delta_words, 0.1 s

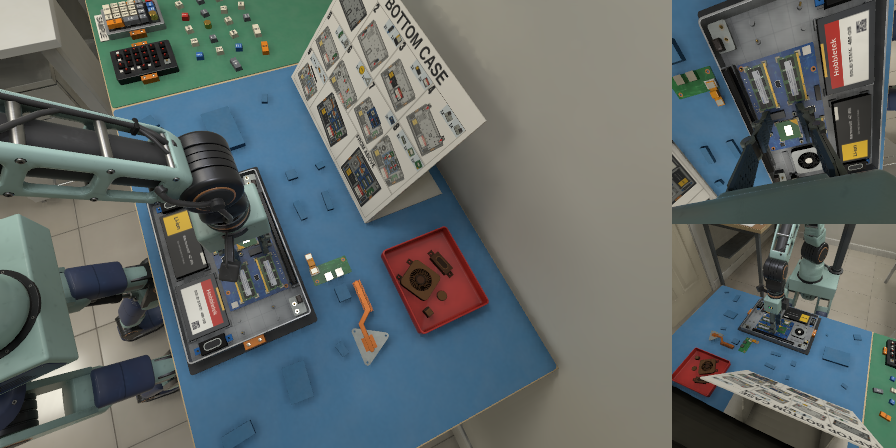R -112 603 186, 0 100 1, -92 1 -39, 43. Camera 632, 8 92 37, 100 -8 0

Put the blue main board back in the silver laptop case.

R right 0 tipaway 0 close 10
